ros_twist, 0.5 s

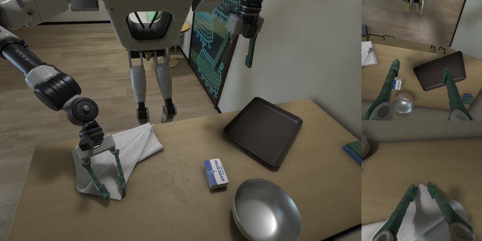R 801 -249 887, 74 20 -64, 26 -97 0, 34. L 545 220 1110, 0 0 -100, 0 100 0, 124. Camera 1045 -147 1429, -64 24 -73, 28 96 7

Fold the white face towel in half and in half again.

right_twist: {linear: {x: 0.000, y: 0.000, z: -0.016}, angular: {x: 0.00, y: 0.00, z: -0.01}}
right_gripper: {position: 0.034}
left_twist: {linear: {x: 0.000, y: 0.000, z: 0.000}, angular: {x: 0.00, y: 0.00, z: 0.00}}
left_gripper: {position: 0.124}
